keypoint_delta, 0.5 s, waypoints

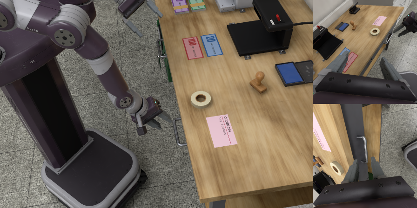R -65 956 750, 51 84 17, -82 54 -19, 36. L -95 769 1064, 65 62 -45, -75 38 -55, 94. Camera 1771, -7 75 66, 100 9 0

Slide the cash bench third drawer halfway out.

R512533502498504497494501509 L500500500500500500500500500
